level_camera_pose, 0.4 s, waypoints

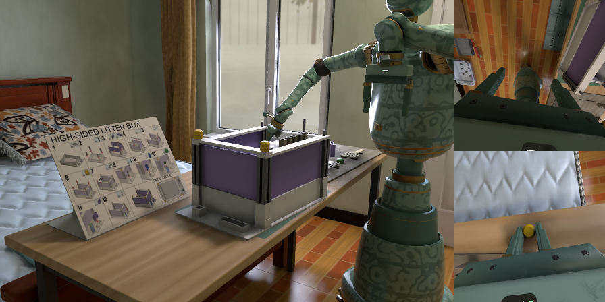R 196 467 2097, -44 86 25, 50 0 87, 25. L 434 154 1126, 0 100 0, -74 0 67, 95. Base. Camera 1265, 0 23 97, 100 0 0
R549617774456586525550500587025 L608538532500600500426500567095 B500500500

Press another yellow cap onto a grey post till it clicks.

R549599772456586525550500587001
